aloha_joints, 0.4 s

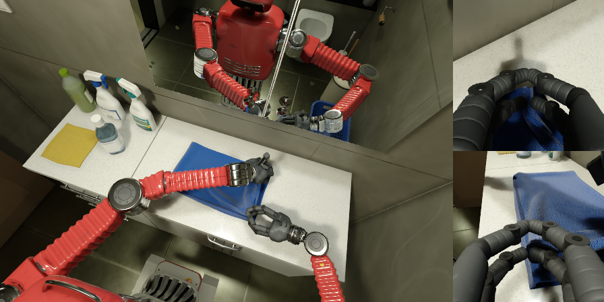R joints 69 80 -61 107 -34 56 -162, 495 -261 88, 19 90 -40, 98 -21 0, 0, tips 18 -4 146, 18 6 147, -18 7 146, -18 -8 145. L joints 104 -18 -92 45 -108 52 -53, 694 -272 82, 58 -41 -70, -58 -82 1, 0, tips 18 4 147, 18 -5 148, -18 -9 145, -18 9 145. Torso joints 314. Camera 257 -206 922, 48 11 -87, 32 -95 5
[1.814, -0.315, -1.610, 0.791, -1.891, 0.907, -0.928, 0.00, 0.018, 0.004, 0.147, 0.018, -0.005, 0.148, -0.018, -0.009, 0.145, -0.018, 0.009, 0.145, 1.197, 1.398, -1.064, 1.868, -0.595, 0.981, -2.827, 0.00, 0.018, -0.004, 0.146, 0.018, 0.006, 0.147, -0.018, 0.007, 0.146, -0.018, -0.008, 0.145, 0.314]

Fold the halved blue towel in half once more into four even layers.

[1.814, -0.326, -1.610, 0.773, -1.887, 0.911, -0.941, 0.00, 0.019, -0.022, 0.130, 0.018, 0.034, 0.120, -0.018, 0.022, 0.125, -0.018, -0.022, 0.125, 1.192, 1.397, -1.065, 1.863, -0.587, 0.985, -2.834, 0.00, 0.018, 0.022, 0.130, 0.018, -0.033, 0.120, -0.018, -0.027, 0.123, -0.018, 0.026, 0.124, 0.314]
